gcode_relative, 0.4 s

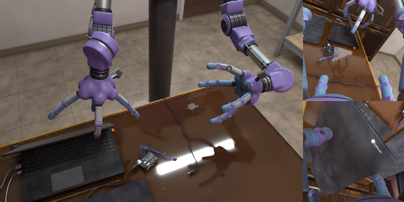R 653 -396 181, 17 -21 -96, 98 3 17, 117, tips 0 -67 179, 146 0 157, 0 69 179, -145 0 158. L 660 30 225, 2 -100 -7, -38 -7 92, 195, tips 0 110 179, 110 0 179, 0 -109 179, -110 0 179. Camera 1271 -327 904, -67 14 -73, 20 98 1

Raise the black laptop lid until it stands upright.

T1 G91 G1 X-9.1 Y-1.5 Z6.8 A-0.8 B-1.4 C-0.1 S101.7
T1 M100 (middle) 0.5 -1.2 -0.3
T2 G91 G1 X0.1 Y0.0 Z0.0
